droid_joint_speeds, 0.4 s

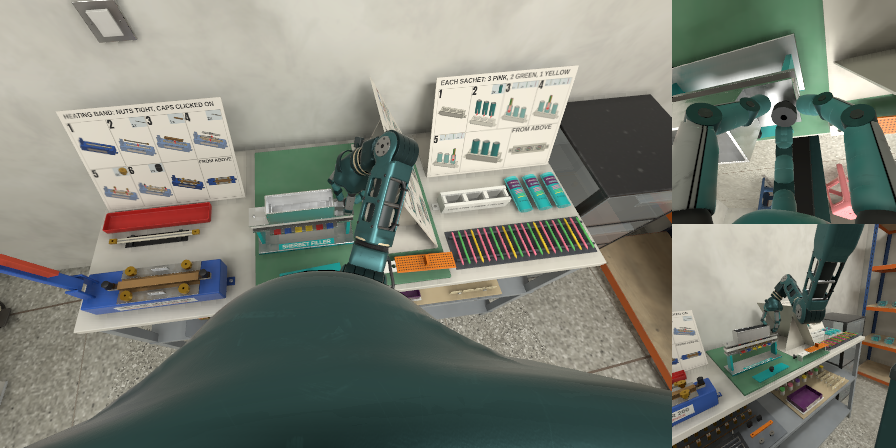R joints 23 24 97 43 -103 130, 503 -89 164, -3 10 -99, -70 -72 -5, 27, tips 0 -24 152, 20 11 152, -17 10 152. Torso joints 748. Base. Head -7 62. Camera 95 -8 823, 47 -6 -88, -12 -99 0

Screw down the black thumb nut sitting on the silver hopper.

[-0.09, -0.24, 0.38, -0.57, 0.50, 0.92, 0.98, 0.000, 0.067, -0.036, -0.084, -0.049, -0.060, 0.079, -0.046, -0.063, 0.000, 0.000, 0.000, 0.000, 0.00, 0.00]
